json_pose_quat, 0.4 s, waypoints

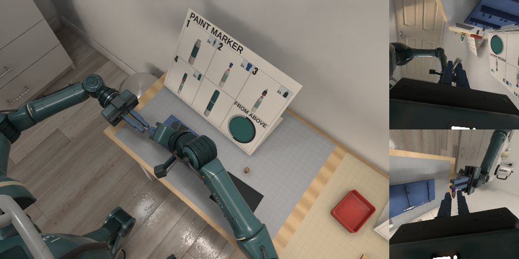R 448 115 183, 1 77 -64, -34 60 72, 15. L 448 178 131, 0 -100 -9, 100 0 0, 10. Base. Camera 286 -167 898, 31 26 -91, 65 -76 0
{"right": {"position": [0.448, 0.115, 0.183], "rotation": [0.078, -0.156, 0.892, 0.418], "gripper": 0.015}, "left": {"position": [0.448, 0.178, 0.131], "rotation": [0.478, 0.522, 0.523, -0.475], "gripper": 0.010}, "base": [0.000, 0.000, 0.000]}

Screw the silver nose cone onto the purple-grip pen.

{"right": {"position": [0.448, 0.116, 0.183], "rotation": [0.085, -0.175, 0.888, 0.416], "gripper": 0.000}, "left": {"gripper": 0.000}}
